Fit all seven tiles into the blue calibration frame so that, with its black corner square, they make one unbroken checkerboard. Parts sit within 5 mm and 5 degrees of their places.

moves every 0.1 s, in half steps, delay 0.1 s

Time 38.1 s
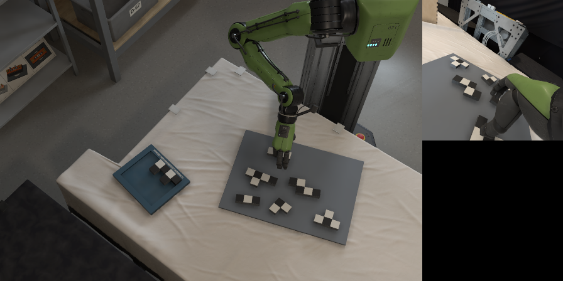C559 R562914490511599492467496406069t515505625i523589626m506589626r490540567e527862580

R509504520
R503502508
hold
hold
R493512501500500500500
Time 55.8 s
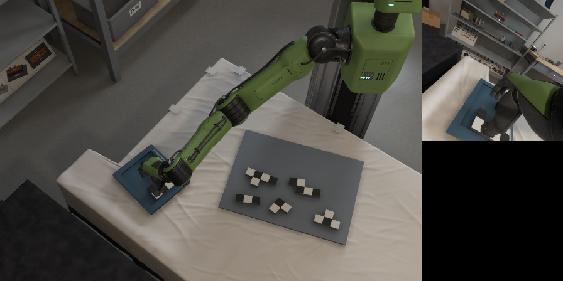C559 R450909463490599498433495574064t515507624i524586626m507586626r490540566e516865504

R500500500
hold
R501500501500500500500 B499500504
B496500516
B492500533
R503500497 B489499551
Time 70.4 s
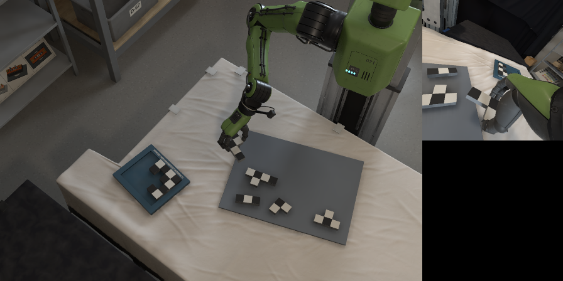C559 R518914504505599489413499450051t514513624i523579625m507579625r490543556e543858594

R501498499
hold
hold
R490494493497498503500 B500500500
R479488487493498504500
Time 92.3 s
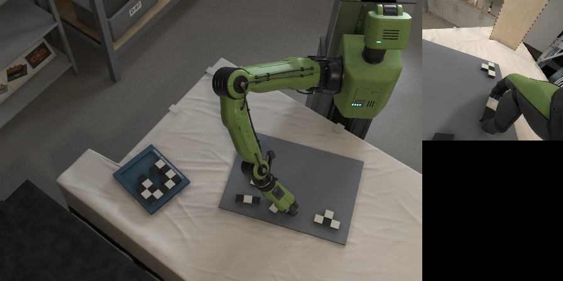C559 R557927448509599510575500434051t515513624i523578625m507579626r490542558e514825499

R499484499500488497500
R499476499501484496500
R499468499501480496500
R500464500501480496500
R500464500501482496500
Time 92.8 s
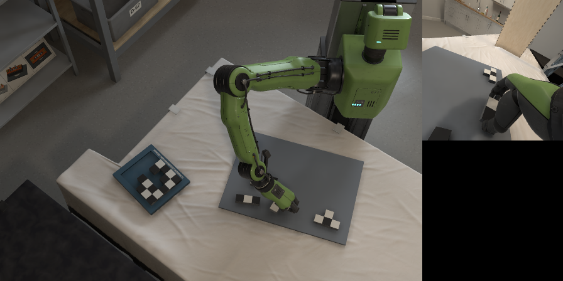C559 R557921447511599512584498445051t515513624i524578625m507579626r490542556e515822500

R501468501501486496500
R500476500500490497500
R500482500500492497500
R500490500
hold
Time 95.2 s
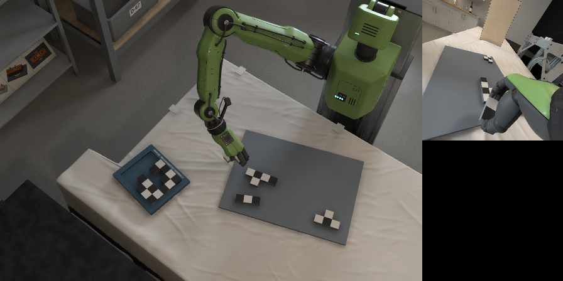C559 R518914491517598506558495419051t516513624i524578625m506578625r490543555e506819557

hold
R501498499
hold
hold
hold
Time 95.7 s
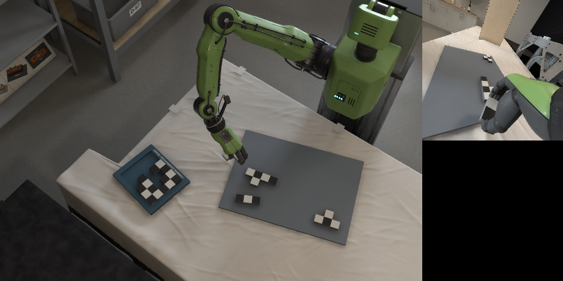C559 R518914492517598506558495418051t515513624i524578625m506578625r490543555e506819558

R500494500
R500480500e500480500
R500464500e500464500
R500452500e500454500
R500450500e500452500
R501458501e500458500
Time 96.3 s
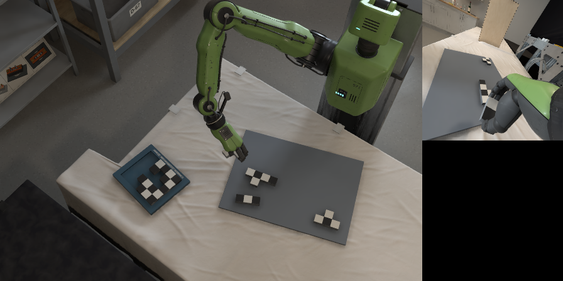C559 R518908491517598506558495419051t515513624i524578625m506578625r490543555e506812558

R501474501e500472500
hold
hold
hold
hold
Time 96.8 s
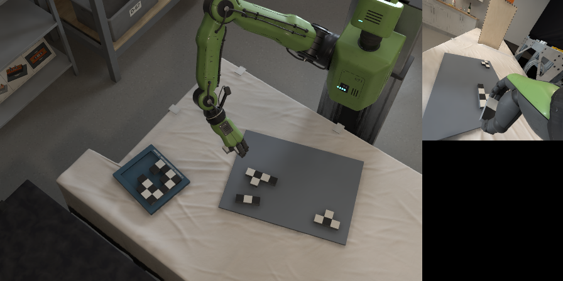C559 R518902492517598507558495418051t515513624i524578625m506578625r490543555e506806557

R493500496501504501500
R482502493501510501500
R469506489504518501500
R459508488506522503500t499515498i499492499m500493498
R450510485507526504500
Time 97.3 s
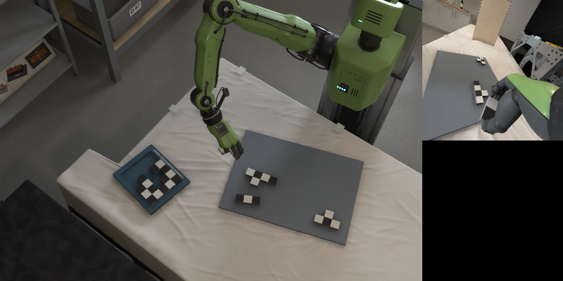C559 R513903490517598507550498413051t515513624i524578625m506578625r490543555e506807557

R445508482506530506500
R443508483504532504500
R443510486504532504500
R442512488504532504500t502515498m500492498
R441512489504532504500
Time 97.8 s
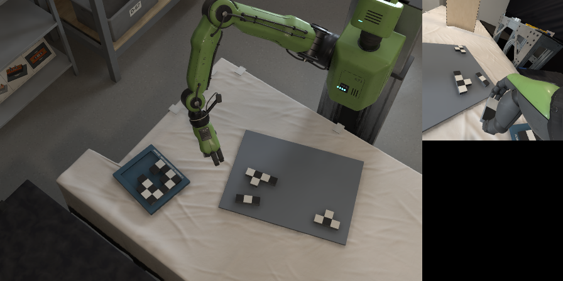C559 R499905487516598508525503403051t514513624i524578625m506579625r490543555e505809555

R441510489503532503500
R442508490503532503500
R443508492503532503500
R442508493501532504500
R441512498501532504500
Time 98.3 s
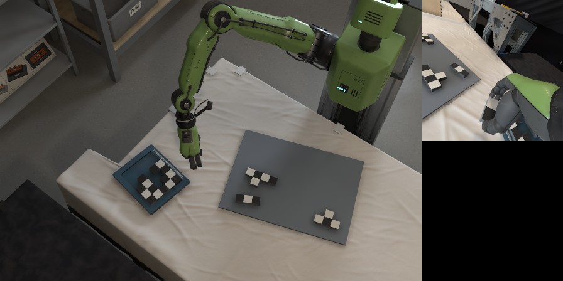C559 R483908485516599506496506400051t515513624i524578625m507578625r490543555e504811553

R441512500501532504500
R441512500501532504500
R441510503501532504500
R441508503499532504500
R442510505499532504500
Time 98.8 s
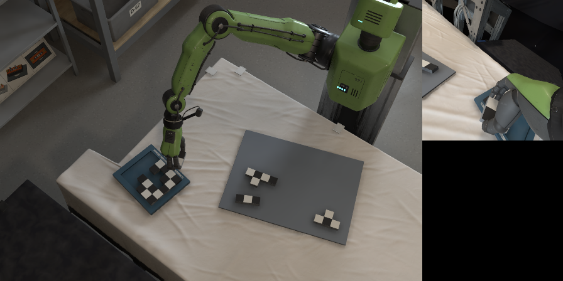C559 R468911486514599502467507406051t515513624i524578625m507578625r490543555e503815551

R442514507497532503500
R443512509499532504500
R445512510497532503500
R445512513496532504500
R448510513496530504500
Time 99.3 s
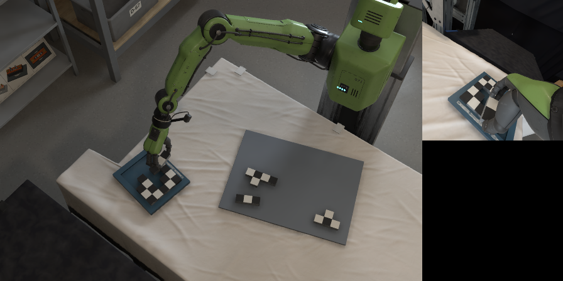C559 R453914489512599496442504419051t515513624i524578625m507578625r490543555e501819549

R452508512496526504500
R463508509499520504500
R476506507500514503500
R489502503
hold
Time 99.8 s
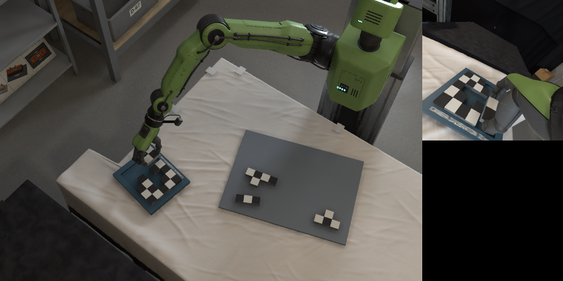C559 R443916492508599491428500431051t515513624i524578625m507578625r490543555e500822548

R500498500
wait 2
R501502501500502500500
R501504504
R501504507499504499500
R501504507
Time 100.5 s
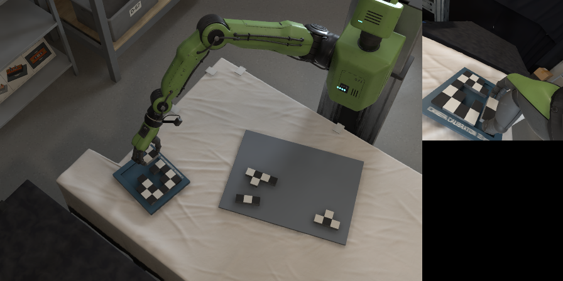C559 R443916492508599491427500432051t515513624i524578625m507578625r490543555e500823548

hold
Rt502516499
hold
hold
hold
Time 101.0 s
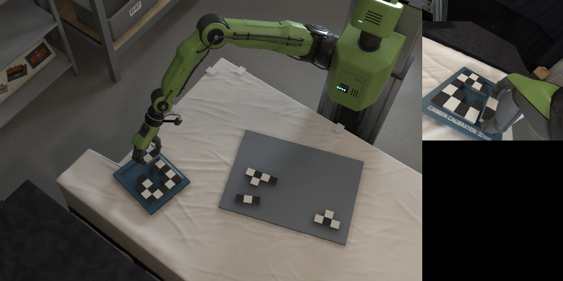C559 R443917493508599490426500433051t515513625i524578625m507578625r490543555e500823549

hold
R500510500e500510500
R500524500e500524500
R500536500e500536500
R499534499e500534500
R499520499e500522500
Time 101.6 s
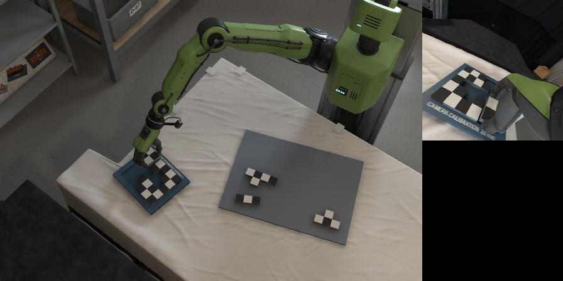C559 R443922493508599491426500433051t515513625i524578625m507578625r490543555e500827549

hold
hold
hold
hold
R501502499
R503502497
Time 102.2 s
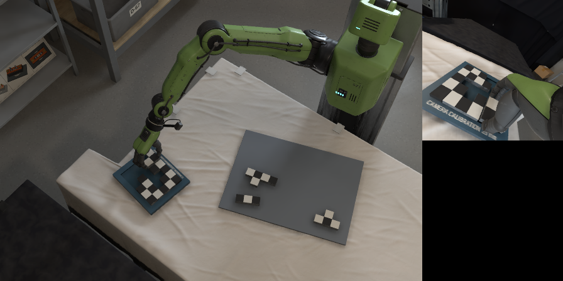C559 R443924493508599491426500433051t515513625i524578625m507578625r490543555e500830549

R504502496503498500500
hold
R501500499
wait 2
R501502499
R501508499e500508500
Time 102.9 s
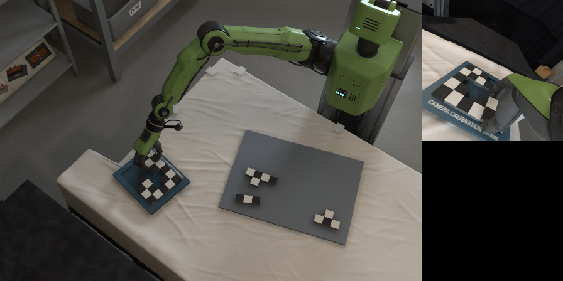C559 R444924492508599492427501432051t515513625i524578625m507578625r490543555e500830548

R500510500e500512500
Rt500516498m500493499
R500500500
hold
hold
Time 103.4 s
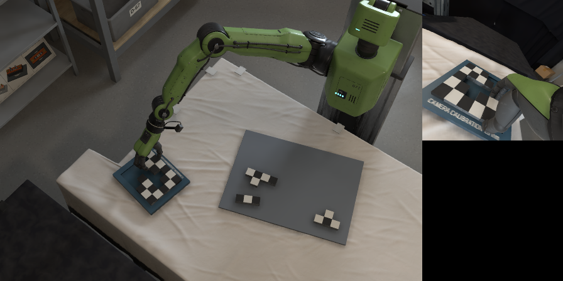C559 R444926492508599492427501432051t515513625i524578625m507579625r490543555e500832547

hold
hold
R500500503501498499500
hold
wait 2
Rt501508499i499496499m500496499
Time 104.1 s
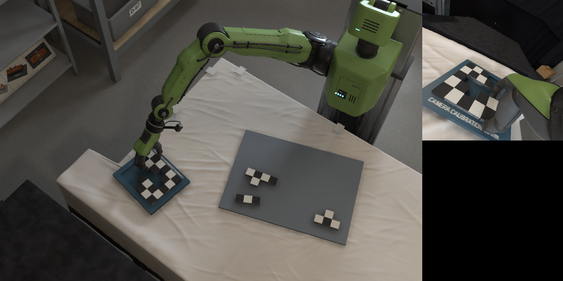C559 R444926492509599492427502431051t515513625i524578625m507579625r490543555e500832547

Rt500499500i500499500m500499500
Rt500498500i500501500m500502500
Rt500498500i500503500m500503500
Rt500497500i500504500m500504500
Rt500497500i500505500m500504500r500499503
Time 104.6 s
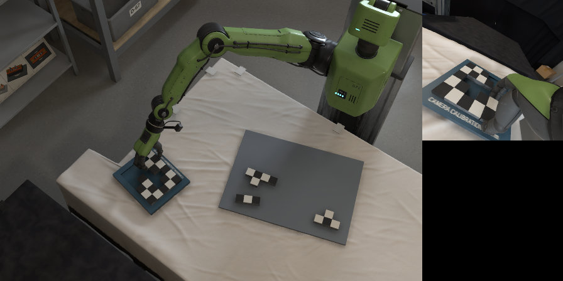C559 R444926492509599492427502431056t515510625i524581625m507581625r490543555e500832547

Rt500498500r500499505
Rr500499505
Rr500499505
Rr500499505
R500496500t500501500r500499504
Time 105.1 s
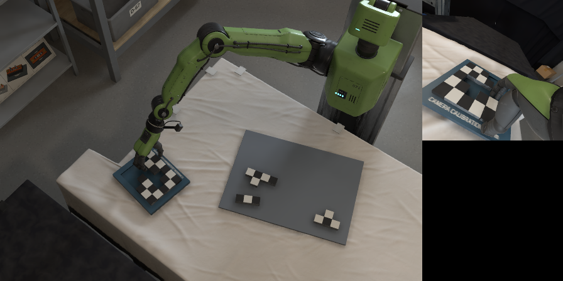C559 R444926493509599493427502431062t515508625i524585625m507585625r490541562e500832547

R501490499497498500500r500499503
R501484499496498499500
R500478500496498499500
R499472501494496497500
R499464501493494496500
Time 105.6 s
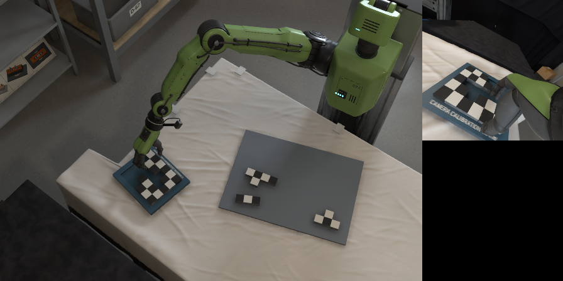C559 R444922492510599490428500430061t515509625i524585625m507585625r490540566e500831550

R499456501491494494500
R499452501491494494500
R499454501491492494500
R500458500493492496500
R501470501494496497500
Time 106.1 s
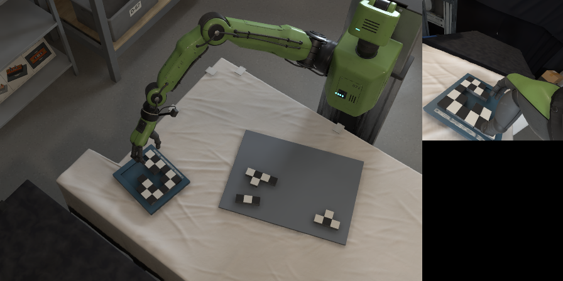C559 R443911492515597484433498426061t515509625i524585625m507585625r490540566e501828556

R501486501497498497500
R500496500
hold
hold
hold
B500500501
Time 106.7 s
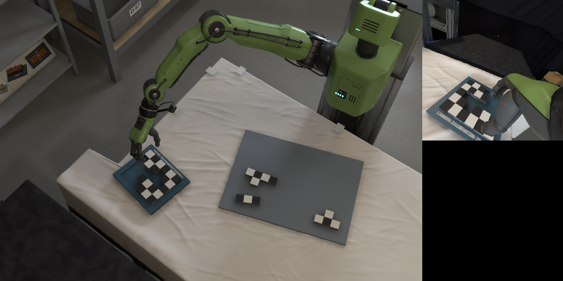C559 R443908492517597482434498425061t515509625i524585625m507585625r490540566e501827558

B499500510
B498500526
R503498497 B498500545
B497500558
R503500494 B496500566
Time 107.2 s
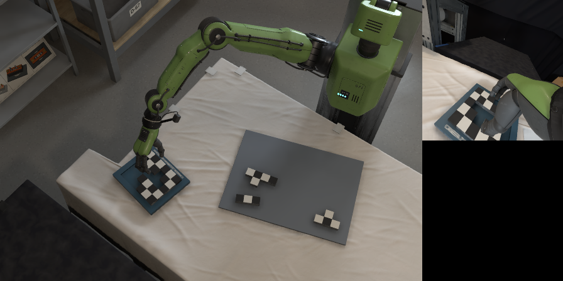C559 R450908477518597483441497420061t515509625i524585625m507585625r490540566e501827550

B496500566
B497500560
B498500546
R499500501 B498500529
R497500503 B499500512
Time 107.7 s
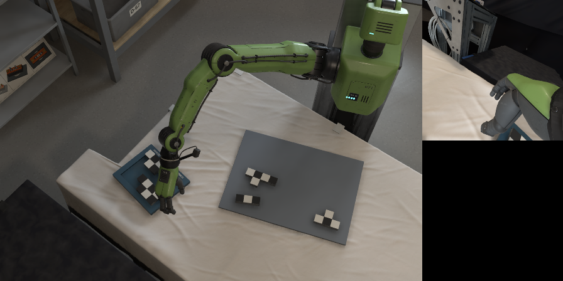C559 R469908443521597488458498409061t515509625i524585625m507585625r490540566e505827524

R497500506
hold
hold
hold
R500496500
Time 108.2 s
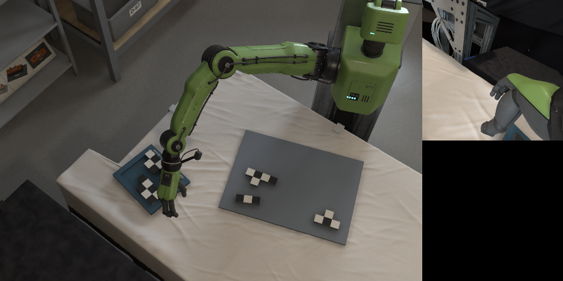C559 R470909442521597488459498409061t515509625i524585625m507585625r490540566e505827522

R500486500e500486500
R500470500e500470500
R501454501e500458500
R501448501e500452503
R501450501e500452500
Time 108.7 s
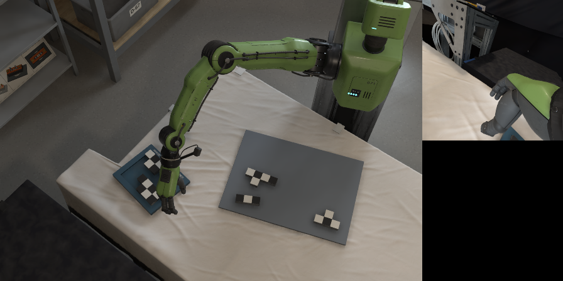C559 R470901442522597488459498409061t515509625i524585625m507585625r490540566e505822522

R503460500e500456497
R503476500e500472497
hold
hold
hold
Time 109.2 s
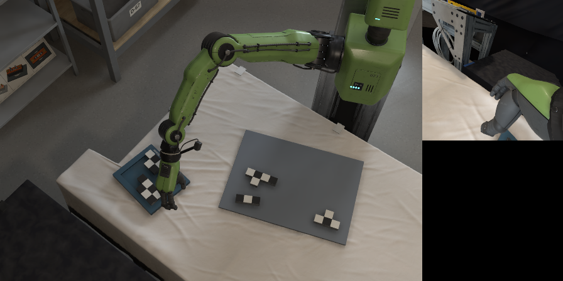C559 R470894442521597488459498409061t515509625i524585625m507585625r490540566e505813522

hold
R503500497i500499500m499499500
R513504496500498503500t500508500i500495500m499495500
R524510493500496503500t500510500m500495500
R541516490499494504500t500504500i500495500m500495500
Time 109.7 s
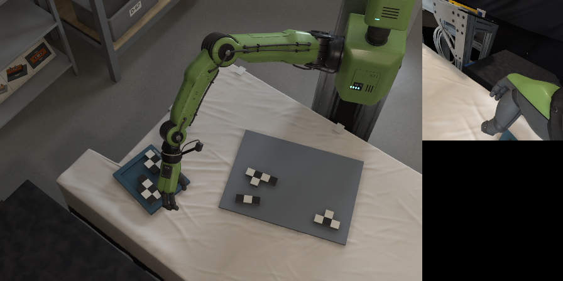C559 R472895442521597488460497408054t515513625i524582625m506582625r490540566e505813522

R558522490500492506500t500503500i500495500m500495500
R569526493500490506500t500499500i500499500m500499500
R575530498499490504500t500505499i500498500m500498499r500500499
R579530505499490504500t500502500i500498500m500498500r500500501
R579530511501490504500t500504500i500497500m500497500r500500499
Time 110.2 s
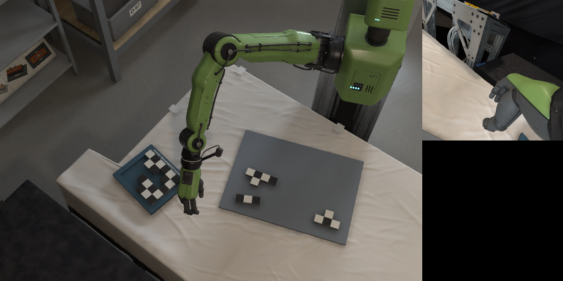C559 R488902440517598489468495406044t515518624i524577625m506577625r490540565e507811520

R579528517501490504500t500499500m500499500r500500501
R581528521501490504500
R578526524503490503500
R575524526503490503500
R575524529504490501500
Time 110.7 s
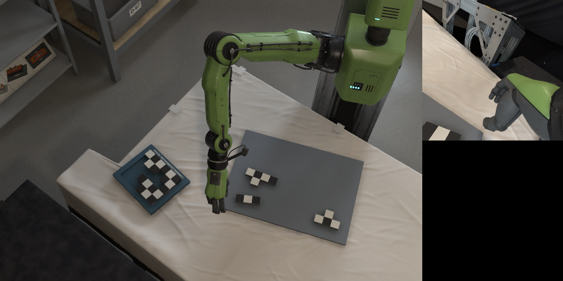C559 R508909444514599492476496403042t515518624i524575625m506575625r490540566e508809519

R572522532504490501500
R565520534504492501500
R557518534503494500500
R541514527504494499500
R528510520
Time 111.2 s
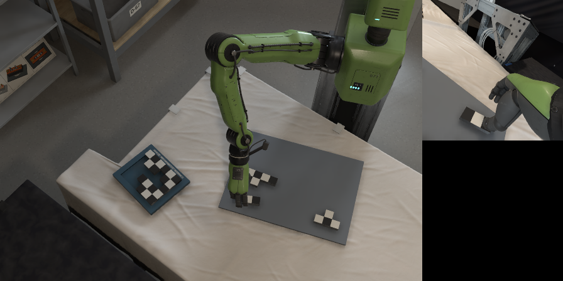C559 R525915453513599497483499401042t515518624i524575625m506575625r490540566e509808518

hold
R504500504
hold
hold
R500500500
